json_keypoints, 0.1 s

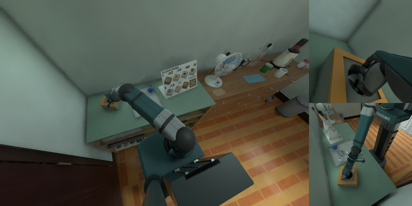R 712 354 869, 24 12 -96, 86 44 27, 0, tips 17 37 106, 18 58 108, 6 44 65. Base. Camera 5 148 1728, 50 -19 -85, -36 -93 0
{"arm": {"points": [683.4, 338.7, 984.9, 703.2, 349.3, 866.6, 720.3, 358.0, 871.9], "thumb": [17.4, 37.2, 106.1], "index": [18.4, 58.1, 107.5], "middle": [6.4, 44.3, 65.2]}, "base": [0.0, 0.0, 0.000]}

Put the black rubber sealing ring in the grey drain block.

{"arm": {"points": [683.0, 338.9, 984.6, 700.5, 347.9, 865.5, 722.6, 359.2, 872.4], "thumb": [17.4, 32.6, 106.6], "index": [17.3, 63.2, 107.5], "middle": [6.3, 44.3, 65.5]}, "base": [0.2, 0.0, 0.000]}
